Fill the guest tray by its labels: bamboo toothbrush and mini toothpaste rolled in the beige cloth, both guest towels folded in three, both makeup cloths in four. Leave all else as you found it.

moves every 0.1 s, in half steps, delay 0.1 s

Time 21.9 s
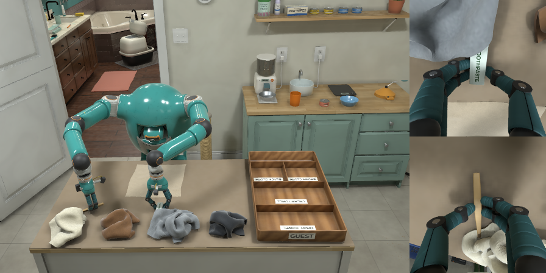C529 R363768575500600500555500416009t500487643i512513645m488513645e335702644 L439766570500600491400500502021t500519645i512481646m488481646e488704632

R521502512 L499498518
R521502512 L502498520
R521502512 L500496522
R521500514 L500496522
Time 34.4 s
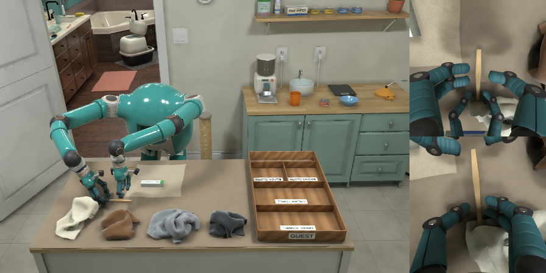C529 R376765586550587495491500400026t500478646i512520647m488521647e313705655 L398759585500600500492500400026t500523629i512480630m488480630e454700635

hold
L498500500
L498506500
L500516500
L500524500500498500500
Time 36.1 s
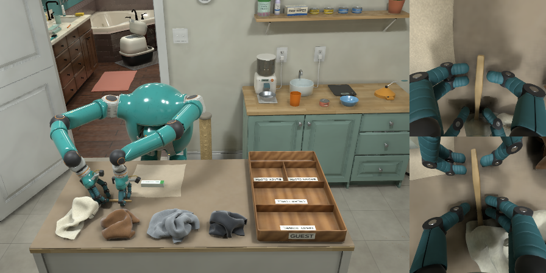C529 R376765586550587495491500400026t500478646i512520647m488521647e313705655 L397771585500600500496500400026t500522629i512479630m488479630e454707634

hold
hold
L500502500
L500504500t500496500i500504500m500504500
Lt500499500i500501500m500501500
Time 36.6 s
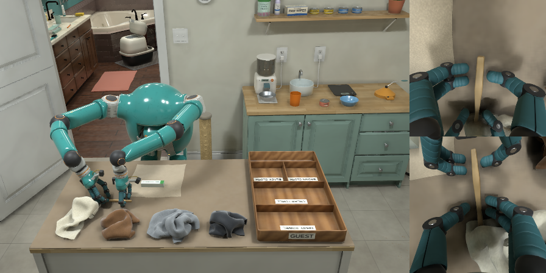C529 R376765586550587495491500400026t500478646i512520647m488521647e313705655 L397772585500600500496500400025t500522629i512480630m488480630e454707634

Lt500497499i500502499m500502499
Lt500495498i500504499m500504499
Lt500494497i500504498m500504498
Lt500495498i500504499m500504499
Lt500500502i500501501m500501501
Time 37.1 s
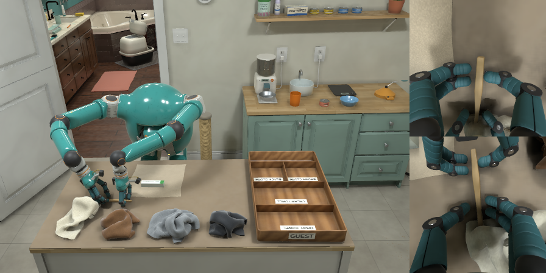C529 R376765586550587495491500400026t500478646i512520647m488521647e313705655 L397772585500600500496500400016t500517627i512483629m488483629e454707634

Lt500499503i500503502m500503502
Lt500499503
Lt500499500i500501500m500501500
Lt500496498i500503499m500503499
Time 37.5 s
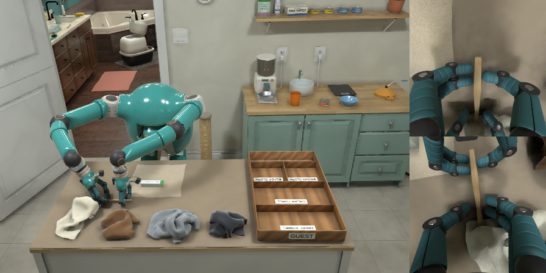C529 R376765586550587495491500400026t500478646i512520647m488521647e313705655 L397772585500600500496500400012t500515629i512486630m488486630e454707634

Lt500494497i500505498m500505498
hold
hold
Lt500495498i500504498m500504498
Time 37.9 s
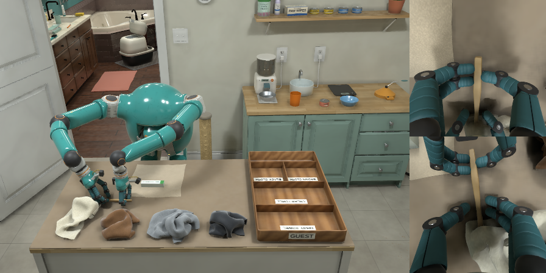C529 R376765586550587495491500400026t500478646i512520647m488521647e313705655 L397772585500600500496500400008t500513629i512488630m488488630e454707634

Lm500505498
Li500505498
hold
hold
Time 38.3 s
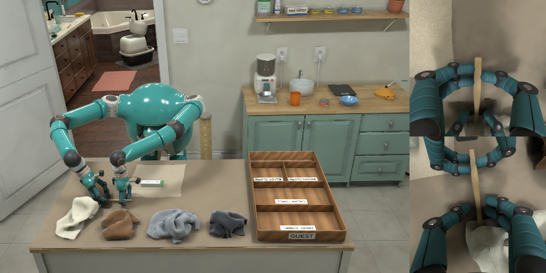C529 R376765586550587495491500400026t500478646i512520647m488521647e313705655 L397772585500600500496500400008t500513629i512488630m488488630e454707634

hold
R500502500 L502500500t500492495i500507497m500507497
L506498500t500490494i500508496m500508496
R500502500 L510498499m500509496
R500502500 L510496499t500490494i500508496
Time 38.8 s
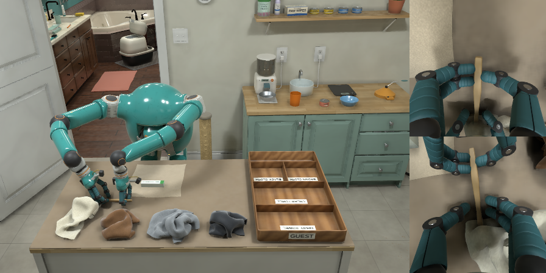C529 R376766586550587495491500400026t500478646i512520647m488521647e313705655 L398772585500600500496500400007t500513629i512489630m488488630e455707634

L510498501
R500502500 L512498501
L512498499
L512498499
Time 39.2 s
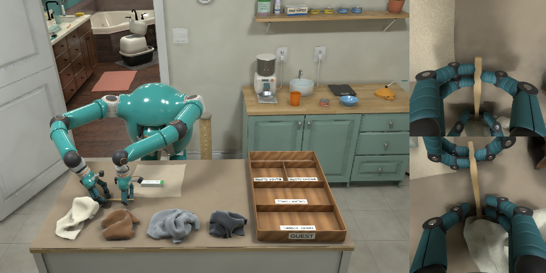C529 R376766586550587495491500400025t500478646i512520647m488521647e313706655 L401771585500600500496500400007t500512629i512489630m488489630e458706633

L514500499
L516500499
L516500499
L516498499
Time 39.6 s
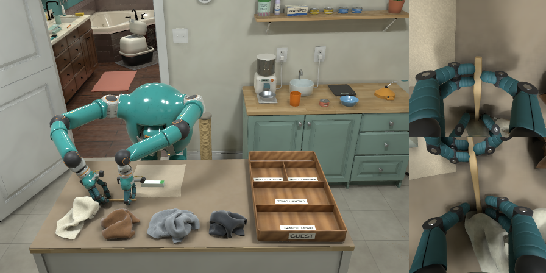C529 R376766586550587495491500400025t500478646i512520647m488521647e313706655 L403771585500600500495500400006t500512629i512489630m488489630e461706632

L514498499
L514500499
L514500499
L514500499
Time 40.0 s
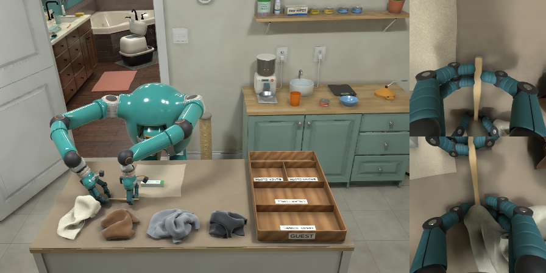C529 R376766586550587495491500400025t500478646i512520647m488521647e313706655 L406771585500600500495500400006t500512629i512489630m488489630e464705632

L510500499
L508500499
hold
Rt500501499
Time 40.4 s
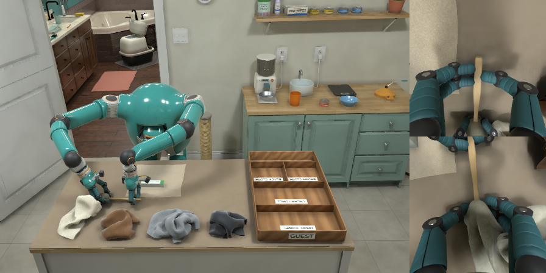C529 R376766586550587495491500400026t500478646i512520647m488521647e313706655 L409771585500600500496500400006t500512629i512489630m488489630e467705632

hold
hold
R498500500 L504500500
R496500500m500499500 L508500499
R494500500 L512500499
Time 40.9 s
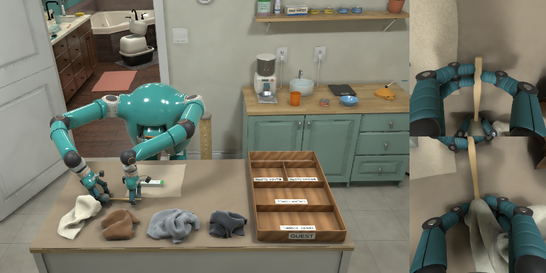C529 R376766586550587495491500400025t500479645i512520647m488521647e312706655 L409771585500600500495500400006t500512629i512489630m488489630e467705631

R492500501 L514500499
R492500501 L518500499
R492502501t500500501 L518500499
R492502501 L518500499e516488501
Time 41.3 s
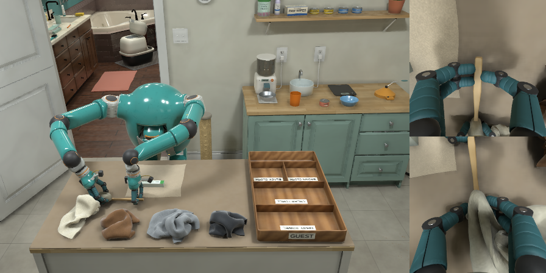C529 R375766586550587495491500400025t500479645i512521647m488521647e312706655 L412770585500600500496500400006t500512629i512489630m488489630e470704631

R492500501 L516500501e516490501
R492500501 L512498499t500490495m500509495
R494502500 L508498497
L506502500
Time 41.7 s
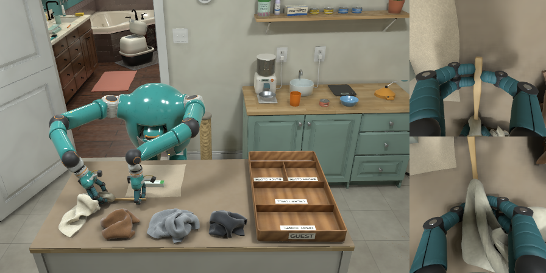C529 R374766586550587495491500400025t500479646i512521647m488520647e311706655 L415770585500600500495500400006t500512629i512489630m488489630e472703631

hold
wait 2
Rt500502500i500499500m500498500
Rt500504498i500498499m500497499
Rt500509497i500494498m500494498
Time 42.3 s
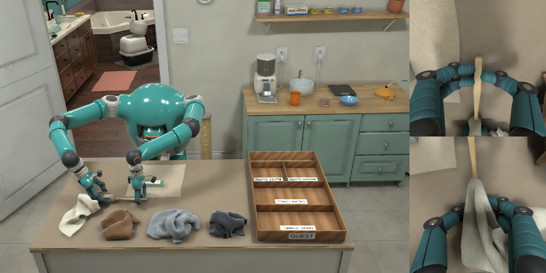C529 R374766586550587495491500400024t500479646i512521647m488520647e311706656 L415771585500600500495500400006t500512629i512489630m488489630e473703631

Rt500512495i500490497m500490497
hold
Rt500514494i500488496m500487495
Rt500514494i500487495m500487495
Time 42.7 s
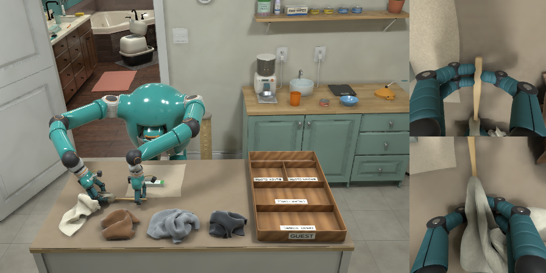C529 R373766586550587495491500400008t500489642i512514645m488514645e311706656 L415771585500600500495500400006t500512629i512489630m488489630e473703631

Rt500515493i500486495m500486494
Rt500515493i500486494m500486494
Ri500486495
Rm500485495
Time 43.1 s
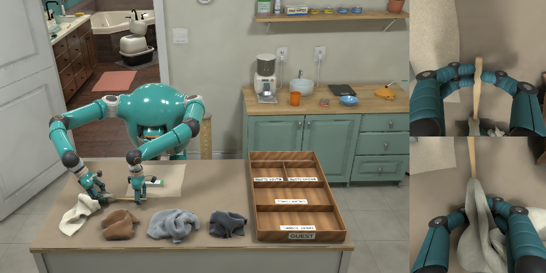C529 R374766586550587495491500400003t500492642i512512645m488512645e311706655 L415771585500600500495500400006t500512629i512489630m488489630e473703631

Rm500485494
Rt500515492i500486494
Rt500516492i500485494m500484494
hold
hold
Rt500517491m500484493
hold
hold
Ri500485493
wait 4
Li500507497m500510494
Lt500489493i500508496m500511493
L504500500t500487492i500509495m500512492
L506500500i500510495
L508500499
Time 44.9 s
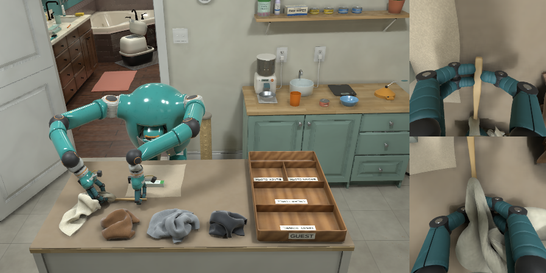C529 R374766586550587495491500400003t500492642i512512645m488511646e311706655 L415771585500600500495500400006t500512629i512489629m488489630e473703631

L510500497
L512500497i500510496m500512493
L514500497
L516500497
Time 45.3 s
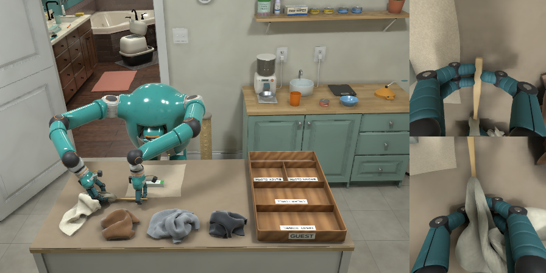C529 R374766586550587495491500400003t500492642i512512645m488511646e311706655 L416770585500600500495500400006t500512629i512490630m488489630e474703631

L516502499
L518502499
L514502499
R496500500 L512500499
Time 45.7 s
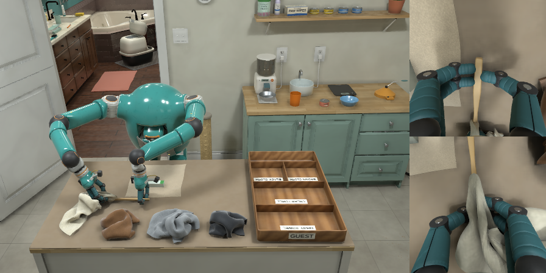C529 R374766586550587495491500400002t500492642i512511645m488511646e311706655 L419770585500600500495500400006t500512629i512490630m488489630e476703631

L514500499
L514500497
L514502497
L504500500
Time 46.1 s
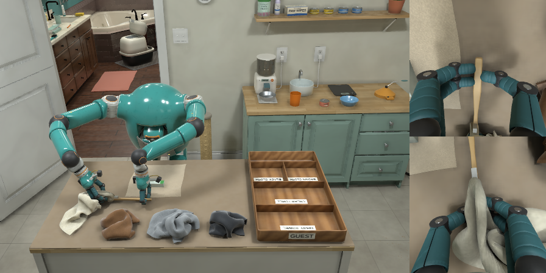C529 R373766586550587495491500400002t500492642i512511645m488511646e311706656 L421770584500600500495500400006t500512629i512489630m488489630e478702631

L504500500
hold
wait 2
L504500500
L508500499
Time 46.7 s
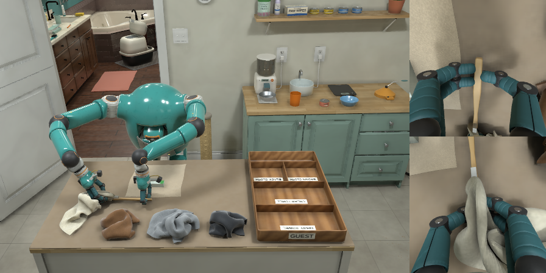C529 R374766586550587495491500400002t500492642i512511645m488511646e311706656 L421770585500600500495500400006t500512629i512489630m488489630e479702631

L510500499
L512500499
L510500499i500511493
L510502499
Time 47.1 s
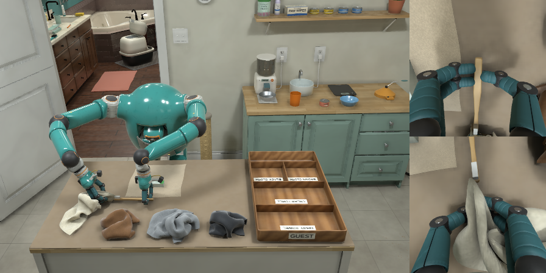C529 R373766586550587495491500400002t500492642i512511645m488511646e311706656 L423770584500600500495500400006t500512629i512489630m488489629e481702631

L514502499
L516500499
L516498499
L512498499
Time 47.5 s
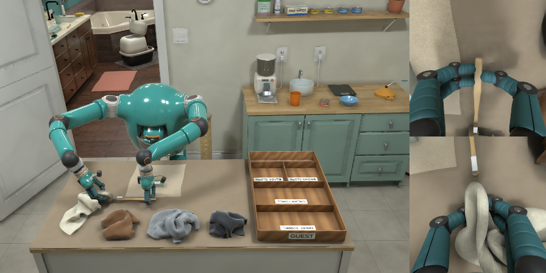C529 R373766586550587495491500400002t500492642i512511645m488511646e311706656 L426771584500600500496500400006t500512629i512490630m488489629e483702632

Rt500512495i500489496m500488495 L514496499
Rt500506498i500494498m500493497 L518492501
Rt500505499i500495499m500494498 L522486504
Ri500494498 L523484506
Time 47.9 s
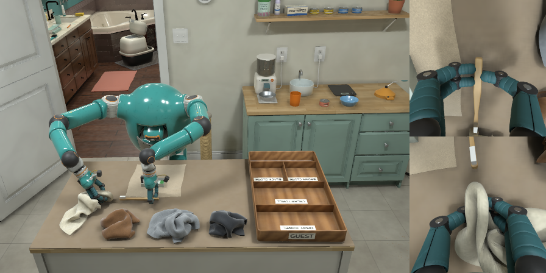C529 R373766586550587495491500400003t500492643i512512645m488512646e311706656 L430769584500600500496500400006t500512629i512490630m488489629e486702632

Rt500506498m500493498 L523484510
Rm500492497 L523486512
L521486518
L522486524
